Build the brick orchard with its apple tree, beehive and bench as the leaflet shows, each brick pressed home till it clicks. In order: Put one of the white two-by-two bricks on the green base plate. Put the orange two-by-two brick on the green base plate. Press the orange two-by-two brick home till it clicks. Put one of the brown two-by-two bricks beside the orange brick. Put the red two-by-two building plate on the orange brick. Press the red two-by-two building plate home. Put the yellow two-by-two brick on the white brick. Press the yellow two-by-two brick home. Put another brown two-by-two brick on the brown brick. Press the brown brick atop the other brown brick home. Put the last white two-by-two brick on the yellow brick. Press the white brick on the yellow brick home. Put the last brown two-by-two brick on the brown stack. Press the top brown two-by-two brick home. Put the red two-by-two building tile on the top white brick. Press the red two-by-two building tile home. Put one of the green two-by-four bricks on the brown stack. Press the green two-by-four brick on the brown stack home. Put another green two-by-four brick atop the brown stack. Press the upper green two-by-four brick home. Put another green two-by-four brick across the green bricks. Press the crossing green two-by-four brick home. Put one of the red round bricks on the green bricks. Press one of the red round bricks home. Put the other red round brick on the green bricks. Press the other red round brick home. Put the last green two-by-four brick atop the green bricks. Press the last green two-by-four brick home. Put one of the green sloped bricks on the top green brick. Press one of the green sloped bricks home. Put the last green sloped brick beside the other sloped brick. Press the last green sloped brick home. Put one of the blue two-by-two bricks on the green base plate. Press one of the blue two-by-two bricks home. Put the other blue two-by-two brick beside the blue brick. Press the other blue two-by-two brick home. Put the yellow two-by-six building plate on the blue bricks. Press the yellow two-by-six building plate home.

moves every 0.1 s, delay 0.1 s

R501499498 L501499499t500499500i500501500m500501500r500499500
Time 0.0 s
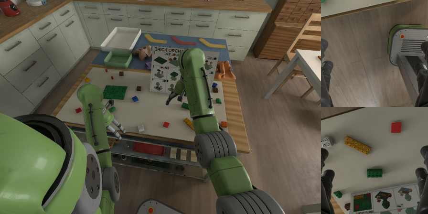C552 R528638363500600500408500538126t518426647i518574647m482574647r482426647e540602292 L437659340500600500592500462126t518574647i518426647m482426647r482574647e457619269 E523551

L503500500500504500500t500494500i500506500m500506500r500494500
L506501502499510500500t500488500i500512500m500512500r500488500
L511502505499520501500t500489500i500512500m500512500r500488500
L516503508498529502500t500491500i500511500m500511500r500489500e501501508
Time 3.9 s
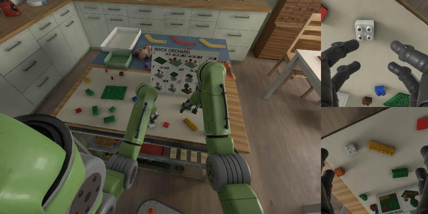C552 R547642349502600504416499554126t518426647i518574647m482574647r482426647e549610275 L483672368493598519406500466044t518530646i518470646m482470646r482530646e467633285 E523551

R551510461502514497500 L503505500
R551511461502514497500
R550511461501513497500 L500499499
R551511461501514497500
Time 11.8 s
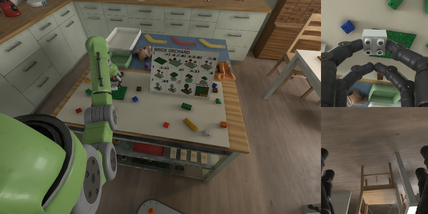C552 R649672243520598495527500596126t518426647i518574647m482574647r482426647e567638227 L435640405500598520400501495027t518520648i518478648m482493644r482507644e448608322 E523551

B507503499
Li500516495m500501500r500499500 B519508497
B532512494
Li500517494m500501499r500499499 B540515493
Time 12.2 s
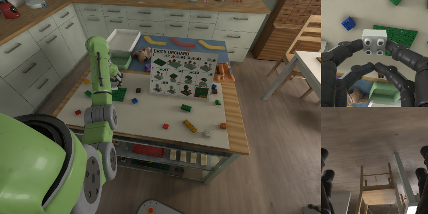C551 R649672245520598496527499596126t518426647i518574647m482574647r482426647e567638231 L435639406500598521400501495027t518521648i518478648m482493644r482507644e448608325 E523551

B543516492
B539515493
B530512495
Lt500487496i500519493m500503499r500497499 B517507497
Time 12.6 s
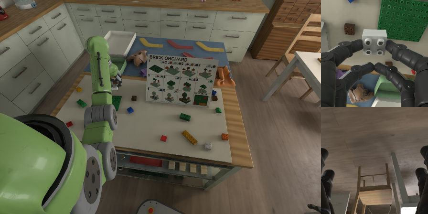C552 R649672242520598494527500596126t518426647i518574647m482574647r482426647e567638222 L435641404500598519400501495027t518521648i518478648m482493643r482507643e448608317 E523551

Lt500486496i500520493m500504499r500496499
hold
hold
L502500501t500488496i500519494m500502499r500498499
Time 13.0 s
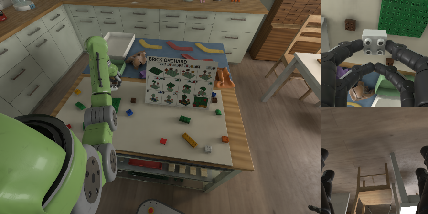C551 R649672243520598495527499596126t518426647i518574647m482574647r482426647e567638228 L435639405500598521400501495026t518520648i518478648m482493644r482507644e448608323 E523551

Lt500489496i500517494m500500499r500500499
Lt500490497i500515495m500499500r500501500
hold
hold
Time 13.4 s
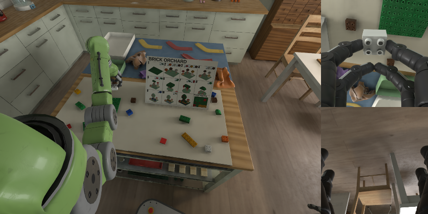C552 R649672243520598494527500596126t518426647i518574647m482574647r482426647e567638226 L435640405500598520400501495027t518521648i518478648m482492644r482508644e448608321 E523551

Lt500489497i500517495m500501500r500499500
hold
hold
R500504501e501504501 L501504500e500503501
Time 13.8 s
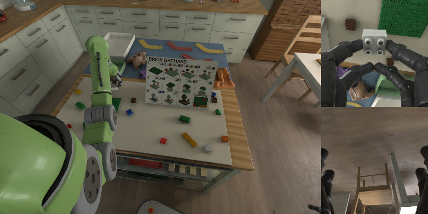C551 R649672243520598495527499596126t518426647i518574647m482574647r482426647e567638227 L435639405500598521400501495027t518521648i518478648m482493644r482507644e448608322 E523551

R500511501e501511500 L500511501t500490496i500515495m500499500r500501500e500510501
R500518499e500518500 L500518500t500491497i500514496e500518501
R500524498e499522500 L500523498m500498501r500502501e500523500
R499527498e499524500 L500525498t500490497i500515495m500500501r500500501e500525499
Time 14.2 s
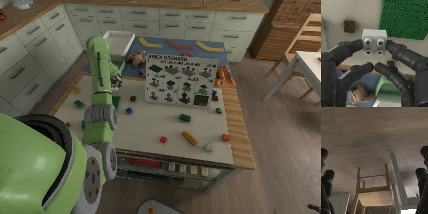C552 R649673243520598495527500596126t518426647i518574647m482574647r482426647e567638227 L435641405500598520400501495027t518521648i518478648m482492644r482508644e448608322 E523551

R500525499e500524500 L500524498t500489496i500517494m500502499r500498499e500524500
R500523499e500523500 L500523499e500523501
R500522499e500523500 L500522499t500489497m500501499e500522501
R500523499e500523500 L500522499e500523500
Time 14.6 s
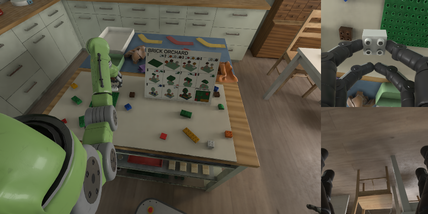C552 R649674243520598495527500596126t518426647i518574647m482574647r482426647e566639227 L435641405500598520400501495027t518521648i518478648m482493644r482507644e448609322 E523551

R500522499e501523500 L500522499t500488496i500518494m500502499r500498499e500523501
R500522499e501523500 L500521499e500522501
R500518499e501522501 L500517499i500517494m500501500r500499500e500520501
R500511499e502516501 L500511499t500489496e500515502
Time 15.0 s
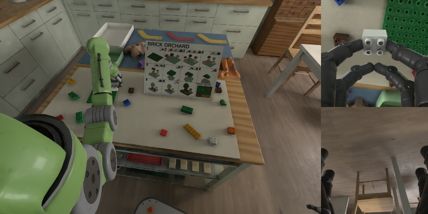C552 R649673243520598495527500596126t518426647i518574647m482574647r482426647e567639227 L435641405500598520400501495026t518521648i518478648m482493643r482507643e448608322 E523551

R500504499
hold
hold
hold
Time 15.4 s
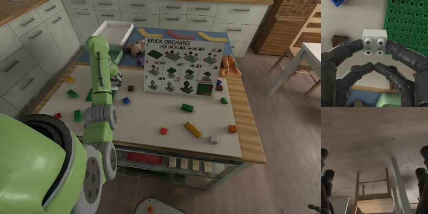C552 R649672243520598495527500596126t518426647i518574647m482574647r482426647e567638227 L435640405500598520400501495027t518521648i518478648m482492644r482507644e448608322 E523551

hold
L495500502500501500500
L489500506500502500500
L480504513500503500500
L474509519500504500500
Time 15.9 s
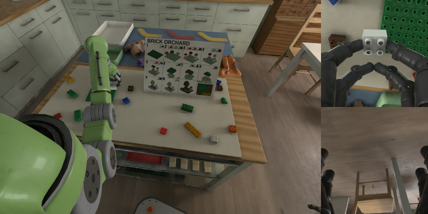C552 R649672243520598495527500596126t518426647i518574647m482574647r482426647e567638227 L432640407500598520400501497027t518521648i518478648m482492644r482507644e445606325 E523551

L475516518500504500500
L481521513501504500500
L490519506
L496513501501501501500
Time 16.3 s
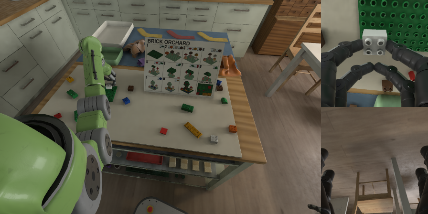C552 R649672243520598495527500596126t518426647i518574647m482574647r482426647e567638227 L423648414502598519400502503027t518521648i518479648m482492644r482507644e441603329 E523551

hold
L501502498
hold
hold
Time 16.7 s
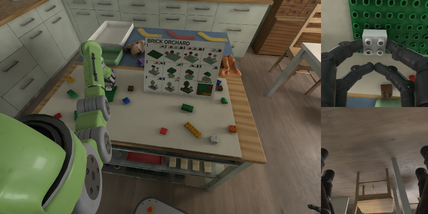C552 R649672243520598495527500596126t518426647i518574647m482574647r482426647e567638227 L423650414501598520400501503027t518521648i518478648m482492644r482507644e441604329 E523551

L501499501
L502499503501500500500
L502499503
L502500503
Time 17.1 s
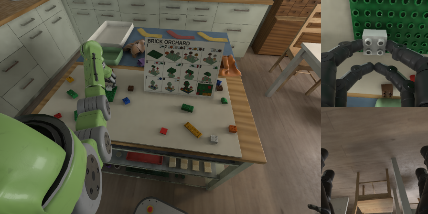C552 R649672243520598495527500596126t518426647i518574647m482574647r482426647e567638227 L423650415501598520400501503027t518521648i518478648m482492644r482507644e442603329 E523551

hold
hold
hold
hold
hold
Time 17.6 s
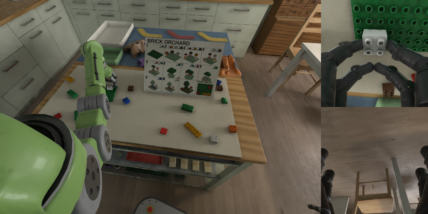C552 R649672243520598495527500596126t518426647i518574647m482574647r482426647e567638227 L423651416501598520400501503027t518521648i518478648m482492644r482507644e442603330 E523551

L501498499
hold
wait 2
L500501498500501500500
L500503498
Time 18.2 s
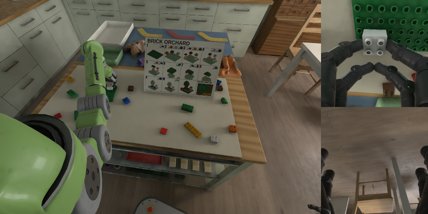C552 R649672243520598495527500596126t518426647i518574647m482574647r482426647e567638227 L424651416501598520400501504027t518521648i518478648m482492644r482507644e442603330 E523551

L500503498
L500502498
L500502498
L500503499
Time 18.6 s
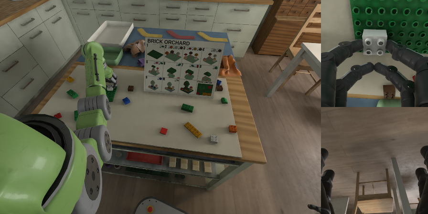C552 R649672243520598495527500596126t518426647i518574647m482574647r482426647e567638227 L424652416502598520400501504027t518521648i518478648m482492644r482507644e442604329 E523551

hold
hold
L500499499t500490497i500513496m500502499
L500498499500499501500
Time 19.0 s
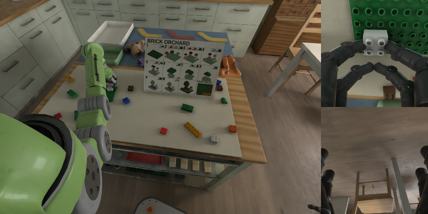C552 R649672243520598495527500596126t518426647i518574647m482574647r482426647e567638227 L424653416501598520400501504021t518519647i518482647m482493644r482507644e442604330 E523551

L501497499
L501498499i500512496
R500500499 L501501499t500491497m500499500r500500499
L500503499t500491497i500512496r500501500
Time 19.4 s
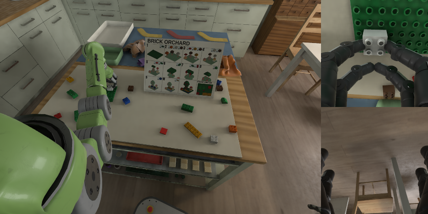C552 R649672243520598495527500596126t518426647i518574647m482574647r482426647e567638227 L424653416500598520400500503022t518518647i518481647m482493644r482507644e442604329 E523551

Lt500492497i500511496
Li500512496
Lt500491497i500513496m500501500r500499500
Lt500489497i500515496m500503499r500496499
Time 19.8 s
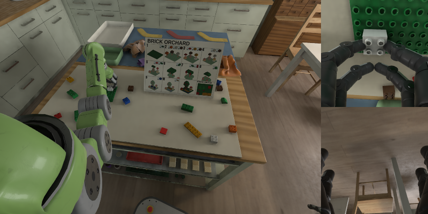C552 R649672244520598495527500596126t518426647i518574647m482574647r482426647e567638227 L424653416500598520400500503021t518518647i518481647m482492644r482508644e442604330 E523551

L500499499t500488496i500517494m500505498r500495498
hold
Li500517494
hold
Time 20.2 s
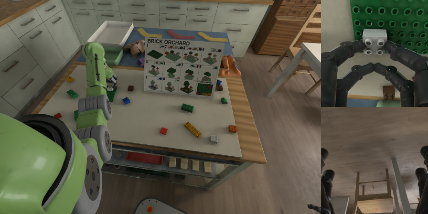C552 R649672243520598495527500596126t518426647i518574647m482574647r482426647e567638227 L424652416500598520400500503021t518518647i518481647m482494643r482506643e442604330 E523551

Lt500490497i500514496m500501500r500499500
L500501500t500495498i500506498m500496501r500504501
L500502499t500500499i500500499m500493502r500507502
Lt500503500i500497500m500490502r500510502
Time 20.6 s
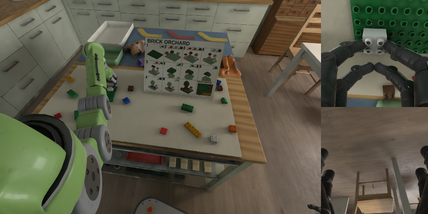C552 R649672244520598495527500596126t518426647i518574647m482574647r482426647e567638227 L424652416500598520400500503022t518518647i518480647m482492644r482508644e442603330 E523551

L500502499t500507500i500494500m500486502r500514502
L500502500500500500500t500508500i500493500m500486502r500514502
Lt500505499i500496499r500510501
L500498499
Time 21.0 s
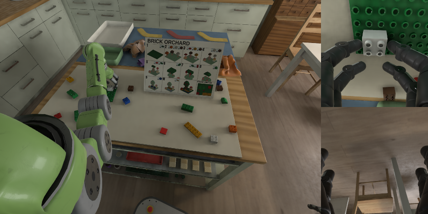C552 R649672243520598495527500596126t518426647i518574647m482574647r482426647e567638227 L424653416500598520400500503038t518527647i518473647m482476646r482524647e442604330 E523551

L500497498m500497500r500503500
L500493498
L500489498t500499500i500501500m500502500r500498500
L500487499t500494500i500504500m500505500r500495500
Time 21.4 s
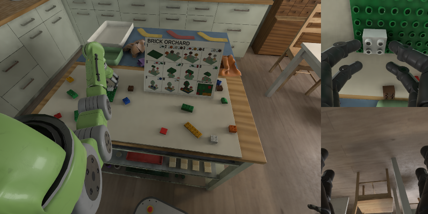C552 R649672243520598495527500596126t518426647i518574647m482574647r482426647e567638227 L424652416500598520400500503039t518527646i518473646m482473647r482527647e442604329 E523551

L500487498t500491500
L500490498t500496500i500504500m500505500r500495500
Lt500496500i500504500m500505500r500495500
Li500504500
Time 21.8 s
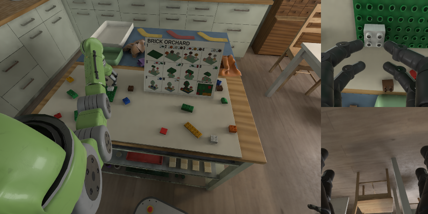C552 R649672243520598495527500596126t518426647i518574647m482574647r482426647e567638227 L424648416500598520400500503027t518520646i518478646m482480647r482520647e442602330 E523551

Lt500496500i500504500m500504500r500496500
Lt500496500i500504500m500505500r500495500
Lt500496500i500504500m500505500r500495500
Lt500496500i500504500m500505500r500495500
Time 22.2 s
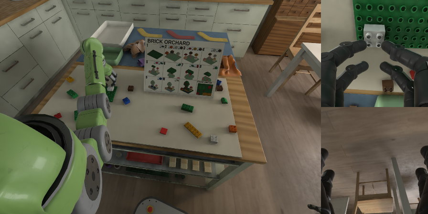C552 R649672243520598495527500596126t518426647i518574647m482574647r482426647e567638227 L424648416500598520400500503017t518515646i518482646m482485647r482515647e442602330 E523551

Lt500496500i500504500m500505500r500495500
Lt500496500i500504500m500505500r500495500
Lt500496500i500504500m500505500r500495500
Lt500496501i500504501m500505500r500495500
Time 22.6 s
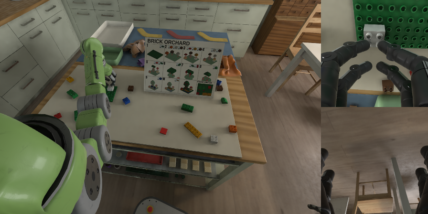C552 R649672243520598495527500596126t518426647i518574647m482574647r482426647e567638227 L424648416500598520400500503009t518511646i518486646m482490647r482510647e442602330 E523551

Lt500496501i500504501m500505500r500495500
Lt500496500i500505500r500496500
Lt500496500i500506500
L500501499t500498499i500504498m500504498r500495498
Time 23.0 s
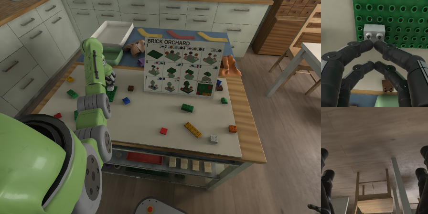C552 R649672243520598495527500596126t518426647i518574647m482574647r482426647e567638227 L424648416500598520400500503000t518506647i518491647m482493648r482507648e442602330 E523551

L501503499t500494497i500509496m500510495r500490495
L501505499t500491495i500513493m500515493r500485493
L500508499t500488494i500517492m500519491r500482491
L500509498i500515493
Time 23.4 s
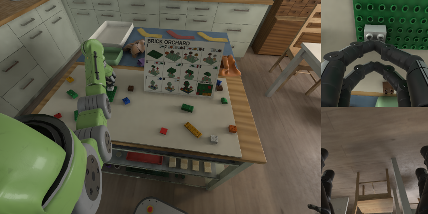C552 R649672243520598495527500596126t518426647i518574647m482574647r482426647e567638227 L424650416500598520400500504000t518503646i518494645m482496646r482505647e442603330 E523551

L500511498
L500512499500500499500m500517491
hold
L500511500
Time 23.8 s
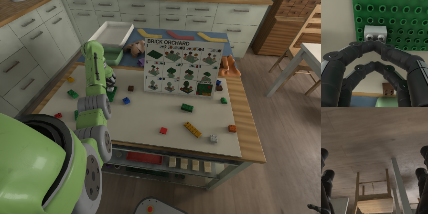C551 R649673244520598495527499596126t518426647i518574647m482574647r482426647e567638228 L423650417501598521400500503000t518503645i518494645m482497646r482505647e442603331 E523551

hold
Lr500481490
hold
L502511500500501500500
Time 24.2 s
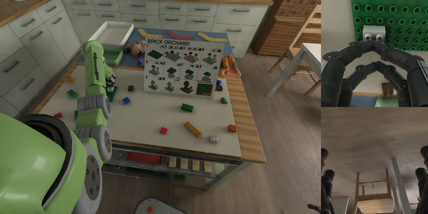C551 R649673244520598495527499596126t518426647i518574647m482574647r482426647e567638228 L423650417501598521400500504000t518502644i518494645m482499645r482507648e442603331 E523551

L502512500m500514493
L502513500
hold
L502513500
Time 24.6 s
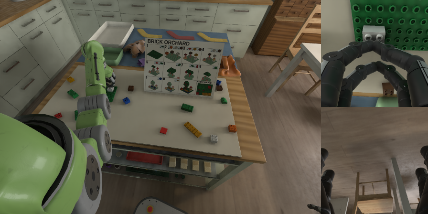C551 R649673244520598495527499596126t518426647i518574647m482574647r482426647e567638228 L423650417500598521400499505000t518502644i518493645m482499645r482507648e442603331 E523551

hold
hold
L502504500
L502497500
